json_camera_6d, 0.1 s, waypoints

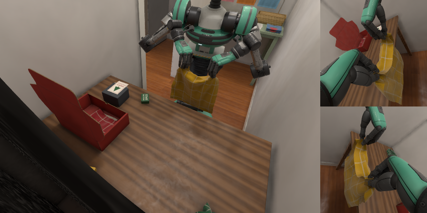R 144 -229 895, 3 80 61, 46 53 -72, 0, tips 15 37 126, 22 51 126, 4 50 127, -13 47 122, -28 49 109. L 274 -174 843, -18 71 68, 98 11 15, 0, tips 15 -36 125, 21 -50 126, 4 -48 126, -12 -47 122, -28 -48 109. Base. Camera 694, 4 -71 -70
{"right": {"position": [0.144, -0.229, 0.895], "rotation": [0.889, -0.297, 0.350, 0.458, 0.528, -0.715], "gripper": 0.000, "thumb": [0.015, 0.037, 0.126], "index": [0.022, 0.051, 0.126], "middle": [0.004, 0.050, 0.127], "ring": [-0.013, 0.047, 0.122], "little": [-0.028, 0.049, 0.109]}, "left": {"position": [0.274, -0.174, 0.843], "rotation": [-0.032, -0.696, 0.718, 0.983, 0.108, 0.148], "gripper": 0.000, "thumb": [0.015, -0.036, 0.125], "index": [0.021, -0.050, 0.126], "middle": [0.004, -0.048, 0.126], "ring": [-0.012, -0.047, 0.122], "little": [-0.028, -0.048, 0.109]}, "base": [0.000, 0.000, 0.000]}

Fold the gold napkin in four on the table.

{"right": {"position": [0.144, -0.228, 0.895], "rotation": [0.887, -0.300, 0.351, 0.461, 0.529, -0.712], "gripper": 0.001, "thumb": [0.016, 0.053, 0.121], "index": [0.021, 0.044, 0.123], "middle": [0.005, 0.044, 0.125], "ring": [-0.013, 0.048, 0.122], "little": [-0.028, 0.048, 0.109]}, "left": {"position": [0.272, -0.172, 0.844], "rotation": [-0.031, -0.698, 0.716, 0.984, 0.106, 0.146], "gripper": 0.000, "thumb": [0.016, -0.049, 0.121], "index": [0.020, -0.043, 0.123], "middle": [0.005, -0.045, 0.125], "ring": [-0.012, -0.047, 0.122], "little": [-0.028, -0.048, 0.109]}, "base": [0.000, 0.000, 0.000]}
